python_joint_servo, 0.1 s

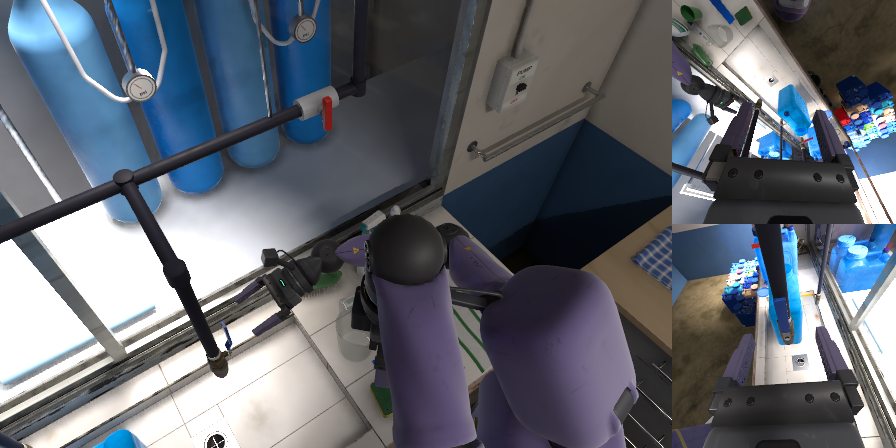R joints 49 61 -56 83 -47 28 -67, 477 -205 1420, 69 65 -31, 68 -73 0, 68. L joints 150 0 -93 59 -34 115 -109, 224 -45 1728, 0 0 -100, 0 100 0, 68. Torso joints 805. Camera 233 203 2247, 12 -61 -78, -98 -19 0
right.servo_j([0.848, 1.060, -0.982, 1.455, -0.827, 0.481, -1.164])
right.gripper.move(0.068)
left.servo_j([2.615, -0.007, -1.616, 1.023, -0.591, 2.008, -1.900])
left.gripper.move(0.068)
torso.move(0.805)

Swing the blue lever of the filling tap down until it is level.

right.servo_j([0.852, 1.061, -0.986, 1.460, -0.831, 0.477, -1.157])
